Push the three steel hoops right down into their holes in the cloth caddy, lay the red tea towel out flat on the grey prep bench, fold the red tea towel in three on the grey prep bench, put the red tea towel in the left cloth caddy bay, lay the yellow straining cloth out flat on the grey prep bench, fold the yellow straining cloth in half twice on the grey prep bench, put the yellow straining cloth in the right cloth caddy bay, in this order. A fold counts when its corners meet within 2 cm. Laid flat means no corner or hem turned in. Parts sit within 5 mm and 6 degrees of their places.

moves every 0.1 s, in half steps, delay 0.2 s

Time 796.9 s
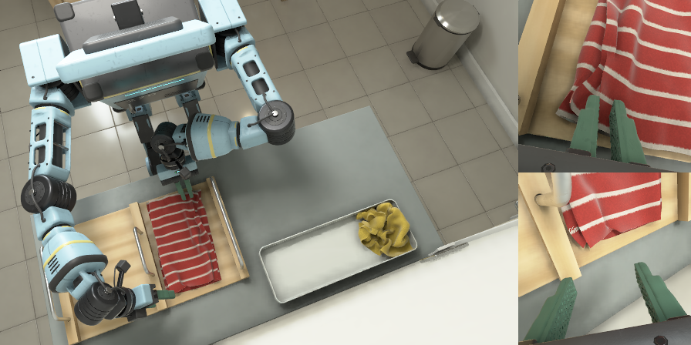C569 R452781261550586508581450531060e382744320 L460794338520583448407500464015e525735373

L467464513513498516522
L463462514513498516500e490484498
L465464514513498516513
L470470512510498512500
L479482511507500509500
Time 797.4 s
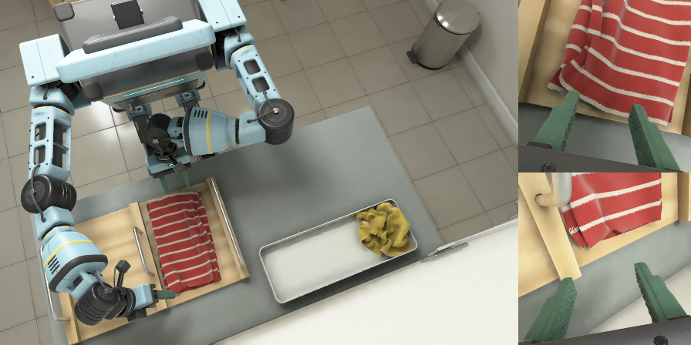C569 R452781261550586509581450531060e382743321 L454786341512589455407494463051e524733372

L490488505504500506500
hold
L500500500
hold
L503502499499500497494
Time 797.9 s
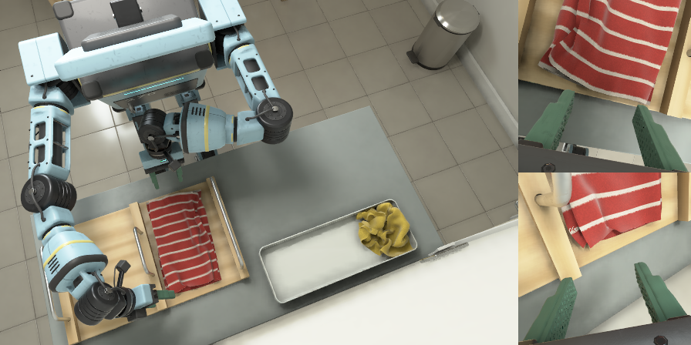C569 R452781261550586508581450531060e382743321 L448780343504592462408488461060e522732372

L510510497492500493500
L517516494483500489500
L522518491480500486494
L527520491480500484500
L526520493480500486494
L524518492480500486500
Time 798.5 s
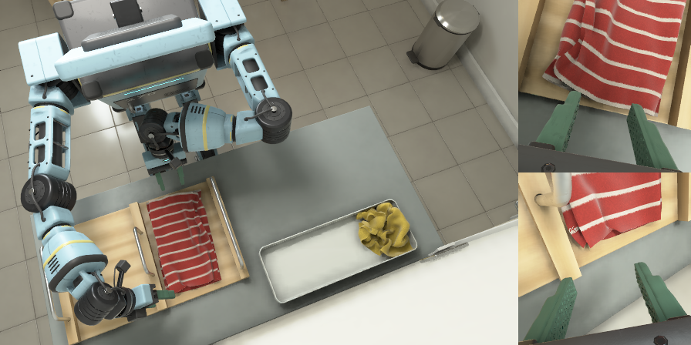C569 R452781261550586508581450531060e382743321 L451783342511588453408491462048e522731372

L524518494480500484494
L522520498480502484500
L524520498480502486494e491498496
L524520498482500487500
L521520495488500491494
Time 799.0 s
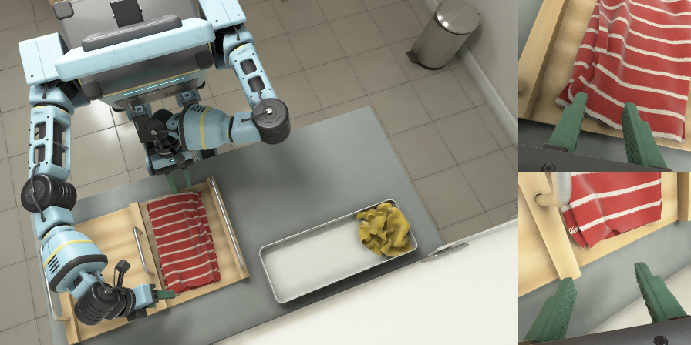C569 R452781261550586508581450531060e382743321 L458788340522575437407498464036e521732371

L517520494
L517520494500500500494
L519516496
L516514502500498500494
L515512506
